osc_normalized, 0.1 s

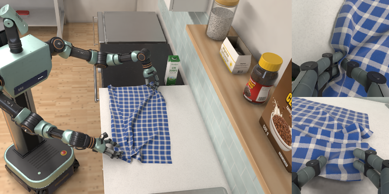R 768 30 929, 60 63 -49, 78 -60 18, 45, tips 0 -32 145, 12 30 146, -12 30 147. L 629 562 939, 48 -2 -88, -37 -91 -18, 0, tips 0 8 146, 12 -4 148, -12 -3 146. Camera 1348 -702 2194, -38 62 -68, 80 59 9

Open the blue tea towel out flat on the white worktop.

[0.000, 0.000, 0.000, 0.000, 0.000, 0.000, 0.29, 0.000, 0.000, 0.000, 0.000, 0.000, 0.000, 0.000, 0.000, 0.000, 0.006, 0.005, -0.001, 0.000, 0.000, 0.000, 1.00, 0.000, 0.000, 0.000, 0.000, 0.000, 0.000, 0.000, 0.000, 0.000]
